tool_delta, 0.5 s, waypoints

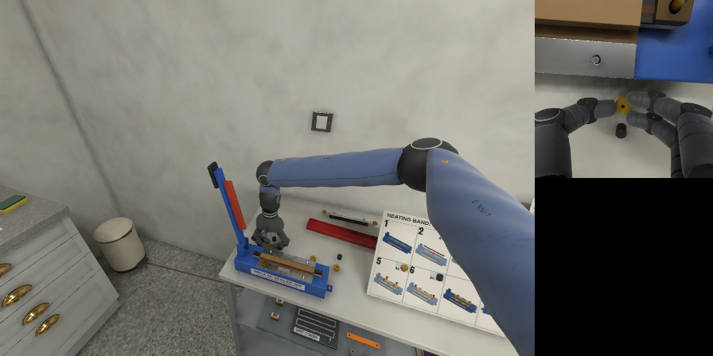R 10 748 640, 1 100 0, -94 1 34, 12, tips 0 -21 159, 15 13 160, -15 14 160. Camera 766, 0 54 84, 100 0 0

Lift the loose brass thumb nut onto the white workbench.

R500500500500500500507t500496500i500504500m500504500
